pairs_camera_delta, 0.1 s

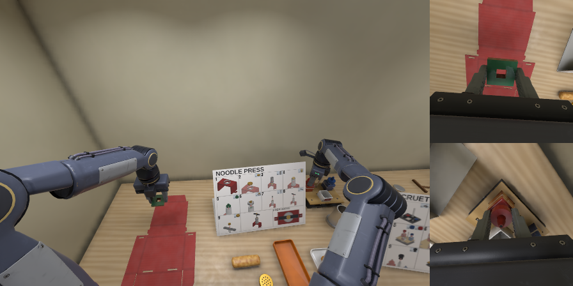R 502 200 804, 0 81 59, 59 -48 65, 34. L -225 224 612, 0 80 60, 100 -6 8, 47. Base. Camera 743, 0 -80 -60

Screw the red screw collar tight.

R: position x=+1 y=+0 z=+0 rotation rx=-0.1 ry=+12.4 rz=+9.3 grip=-34 | L: position x=+0 y=+0 z=+0 grip=-10
